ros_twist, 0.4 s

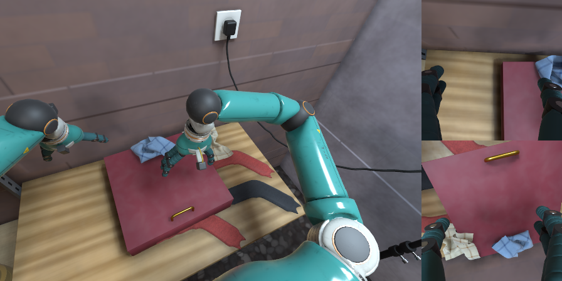R 455 -53 944, 11 10 -99, 16 98 11, 123, tips 0 -70 147, 12 70 148, -12 70 148. L 642 215 956, 47 -3 -88, -5 -100 0, 126, tips 0 75 145, 12 -74 147, -12 -74 147. Base. Camera 148 87 1447, 55 -37 -75, -47 -88 8

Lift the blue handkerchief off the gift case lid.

right_twist: {linear: {x: 0.060, y: 0.002, z: -0.045}, angular: {x: 0.35, y: -0.29, z: -0.53}}
right_gripper: {position: 0.105}
right_thumb: {thumb_x: 0.000, thumb_y: 0.019, thumb_z: 0.000}
right_index: {index_x: 0.000, index_y: -0.018, index_z: 0.000}
right_middle: {middle_x: 0.000, middle_y: -0.018, middle_z: 0.000}
left_twist: {linear: {x: 0.000, y: 0.000, z: 0.000}, angular: {x: 0.00, y: 0.00, z: 0.00}}
left_gripper: {position: 0.126}
left_thumb: {thumb_x: 0.000, thumb_y: 0.000, thumb_z: 0.000}
left_index: {index_x: 0.000, index_y: 0.000, index_z: 0.000}
left_middle: {middle_x: 0.000, middle_y: 0.000, middle_z: 0.000}
cmd_vel: {linear: {x: 0.000, y: 0.000}, angular: {z: 0.000}}
